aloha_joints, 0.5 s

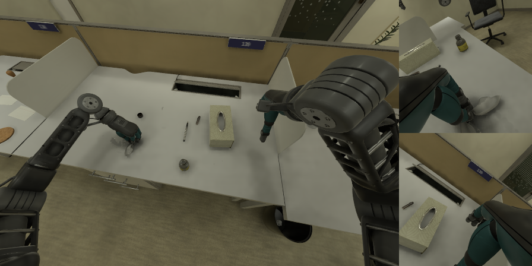R joints 71 33 -43 119 52 -115 58, 495 -129 1001, 0 0 -100, 100 0 0, 96, tips 15 -12 123, 21 106 124, 4 106 125, -13 107 122. L joints 29 58 -21 91 101 -98 -69, 458 367 766, -14 0 -99, 0 100 0, 0, tips 14 -36 126, 20 -49 125, 4 -47 125, -12 -47 122. Torso joints 170. Base. Head 10 58. Camera 227 12 1320, 52 9 -85, 18 -98 0
[0.514, 1.018, -0.371, 1.590, 1.758, -1.704, -1.196, 0.00, 0.014, -0.036, 0.126, 0.020, -0.049, 0.125, 0.004, -0.047, 0.125, -0.012, -0.047, 0.122, 1.242, 0.578, -0.754, 2.081, 0.909, -2.011, 1.012, 1.00, 0.015, -0.012, 0.123, 0.021, 0.106, 0.124, 0.004, 0.106, 0.125, -0.013, 0.107, 0.122, 0.170, 0.000, 0.000, 0.000, 0.176, 1.019]

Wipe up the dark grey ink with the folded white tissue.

[0.520, 1.008, -0.377, 1.594, 1.754, -1.703, -1.185, 0.00, 0.016, -0.052, 0.120, 0.020, -0.040, 0.121, 0.004, -0.044, 0.124, -0.012, -0.047, 0.122, 1.242, 0.578, -0.753, 2.081, 0.909, -2.011, 1.011, 1.00, 0.015, -0.012, 0.123, 0.021, 0.106, 0.124, 0.004, 0.106, 0.125, -0.013, 0.107, 0.122, 0.170, 0.000, 0.000, 0.000, 0.176, 1.019]
